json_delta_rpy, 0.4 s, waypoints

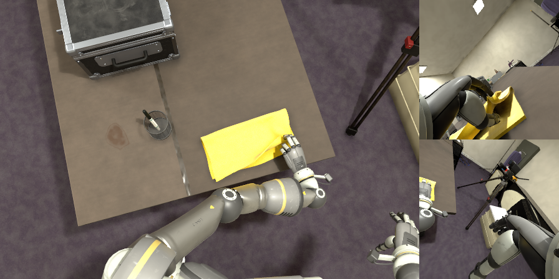R 632 -305 254, 0 0 -100, 100 0 0, 81, tips 13 -10 103, 18 89 104, 3 89 105, -11 90 102, -24 88 86. L 774 6 41, 42 53 -73, -46 -57 -68, 33, tips 10 -17 104, 20 -63 105, 6 -62 105, -8 -34 55, -18 -33 49. Camera 451 115 1181, 17 11 -98, 50 -87 -1

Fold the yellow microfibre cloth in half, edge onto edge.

{"right": {"position": {"x": 0.0, "y": -0.3, "z": -0.2}}, "left": {"position": {"x": -20.5, "y": -27.1, "z": 40.8}, "rotation": {"roll": -9.0, "pitch": 7.1, "yaw": -0.6}, "grip": 0.39, "thumb": {"thumb_x": 2.3, "thumb_y": -10.0, "thumb_z": -0.9}, "index": {"index_x": -1.1, "index_y": 0.1, "index_z": 0.0}, "middle": {"middle_x": -0.6, "middle_y": -4.3, "middle_z": -0.2}, "ring": {"ring_x": -0.1, "ring_y": -0.7, "ring_z": 0.0}, "little": {"little_x": 0.6, "little_y": 0.4, "little_z": 0.8}}}
